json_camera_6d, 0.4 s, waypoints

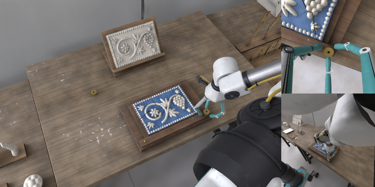R 290 82 1067, 0 55 84, 95 -26 17, 38, tips 0 -25 199, 22 13 200, -22 13 199. Base. Camera 997, 0 -55 -84
{"arm": {"position": [0.290, 0.082, 1.067], "rotation": [-0.310, -0.796, 0.520, 0.951, -0.257, 0.173], "gripper": 0.038, "thumb": [0.000, -0.025, 0.199], "index": [0.022, 0.013, 0.200], "middle": [-0.022, 0.013, 0.199]}, "base": [0.000, 0.000, 0.000]}

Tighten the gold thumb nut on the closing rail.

{"arm": {"position": [0.290, 0.082, 1.067], "rotation": [-0.769, -0.538, 0.346, 0.640, -0.642, 0.423], "gripper": 0.037, "thumb": [0.000, -0.025, 0.199], "index": [0.022, 0.013, 0.199], "middle": [-0.021, 0.013, 0.199]}, "base": [0.000, 0.000, 0.000]}
